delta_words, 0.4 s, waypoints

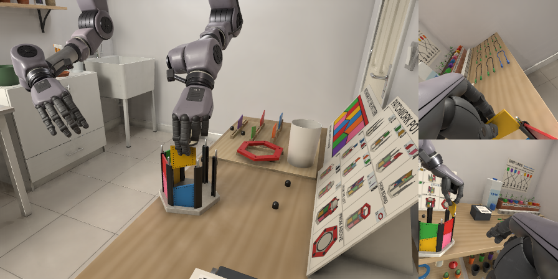R -325 243 654, 46 89 -2, 43 -24 -87, 96, tips 15 -12 123, 26 105 124, 5 106 125, -16 106 122, -40 102 103. L -50 255 548, -3 100 -9, 19 9 98, 0, tips 15 -40 124, 21 -54 125, 5 -53 125, -12 -43 56, -28 -40 51. Base. Camera 426, 1 39 92, 100 -2 0

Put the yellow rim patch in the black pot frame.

R right 0t500500500i500500500m500500500r500500500 L down 7 tipaway 0 open 1t502485494i499509496m500507496r500500500l500500500 B500500500
